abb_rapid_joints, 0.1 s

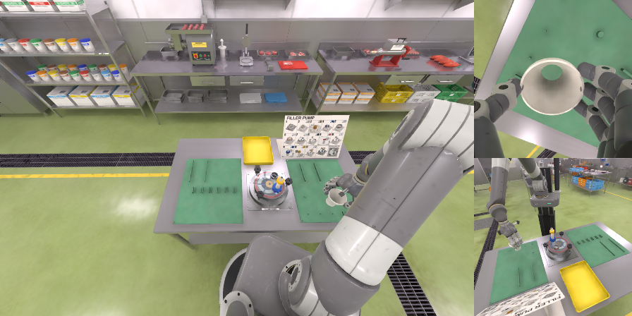R joints 8 37 -13 112 7 38 -97, 536 -152 133, 1 2 -100, 57 82 2, 83, tips 0 -55 176, 30 41 178, 0 51 178, -30 43 178. Torso joints 906. Base. Camera 8 187 911, 55 25 -80, 41 -91 0
MoveAbsJ [7.5,36.9,-12.9,112.4,7.0,37.6,-96.9], vmax, fine, tool0;
g_MoveTo 82.6;
Set_thumb [0.0,-55.1,175.8];
Set_index [30.3,41.3,177.8];
Set_middle [0.0,50.8,178.0];
Set_ring [-30.3,43.4,177.7];
Set_torso [905.9];
Set_base [0.0,0.0,0.0];

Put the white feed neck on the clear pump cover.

MoveAbsJ [5.7,33.9,-12.2,112.2,3.1,41.0,-99.3], vmax, fine, tool0;
g_MoveTo 67.6;
Set_thumb [0.0,-43.3,175.0];
Set_index [30.3,38.2,177.5];
Set_middle [0.0,37.4,176.9];
Set_ring [-30.3,37.9,177.0];
